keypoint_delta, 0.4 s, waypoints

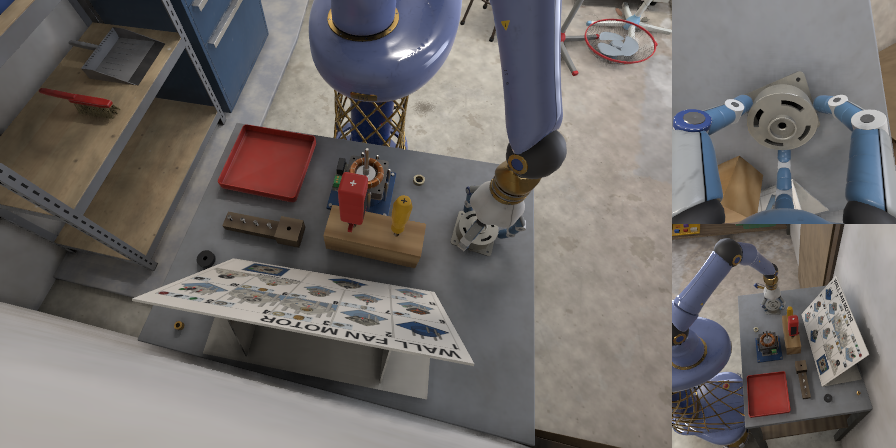R 263 661 299, 0 100 -1, 26 -1 -97, 78, tips 0 -48 146, 40 23 146, -40 24 147. Base. Camera 688, -4 90 43, 100 5 0

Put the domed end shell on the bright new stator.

R500501499505499483493500522t500519497i477487494m523487494 B500500500
